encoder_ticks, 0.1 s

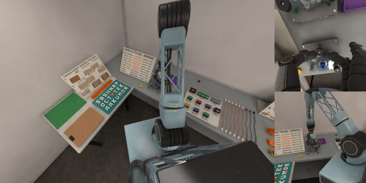R joints 8 41 -16 113 23 29 110, 622 -210 62, 0 0 -100, -87 -49 0, 14, tips 0 -22 157, 30 100 174, 0 16 159, -30 98 175. Torso joints 502. Base. Camera 9 187 871, 54 -13 -83, -24 -97 0
2135,2512,1863,3338,2307,2377,3303,14,0,-22,157,30,100,174,0,16,159,-30,98,175,502,0,0,2048

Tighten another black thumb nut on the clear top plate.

2117,2517,1831,3335,2347,2387,3388,0,0,-4,148,30,97,175,0,-9,142,-30,94,176,502,0,0,2048
